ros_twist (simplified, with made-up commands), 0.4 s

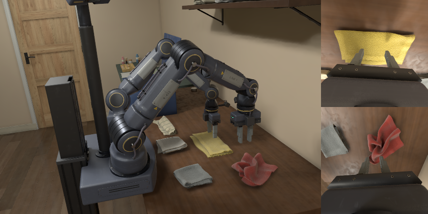R 541 -160 168, -1 0 -100, 100 1 -1, 30. L 522 154 63, -1 0 -100, 1 -100 0, 63. Base. Camera 20 -1136 711, 17 93 -33, 97 -21 -8

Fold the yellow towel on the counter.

right_twist: {linear: {x: 0.000, y: 0.000, z: 0.000}, angular: {x: 0.00, y: 0.00, z: 0.00}}
right_gripper: {position: 0.030}
left_twist: {linear: {x: 0.001, y: -0.002, z: -0.031}, angular: {x: -0.01, y: -0.01, z: -0.01}}
left_gripper: {position: 0.058}
cmd_vel: {linear: {x: 0.000, y: 0.000}, angular: {z: 0.000}}
